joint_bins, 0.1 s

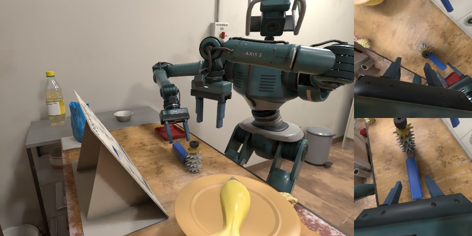R joints 81 60 -94 120 -95 42 -8, 434 -113 56, 25 59 -77, 92 -39 0, 60. L joints 104 23 -90 87 102 -96 -110, 480 70 188, 0 0 -100, 9 -100 0, 60. Torso joints 356. Base. Camera 986 483 414, -64 -70 -32, -74 67 0

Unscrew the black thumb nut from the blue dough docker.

127 127 128 127 126 127 129 140 126 126 129 127 127 128 115 140 128 128 128 128
